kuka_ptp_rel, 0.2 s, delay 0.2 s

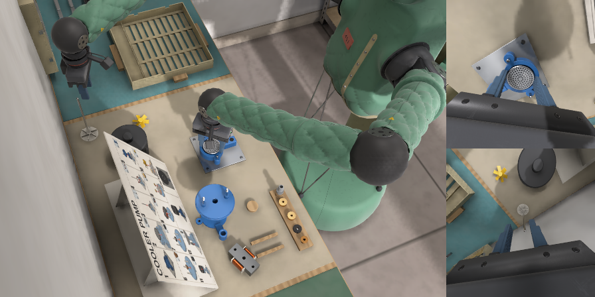R joints 102 14 -88 53 -84 100 -120, 1006 -51 224, 0 0 -100, 34 94 0, 36. L joints -55 146 49 116 109 -61 118, 689 129 42, 0 0 -100, 78 -63 0, 55. Torso joints 552. Base. Camera 987 878 1306, -22 -49 -85, -94 34 5

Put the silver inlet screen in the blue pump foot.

L: GRIP(69.5)
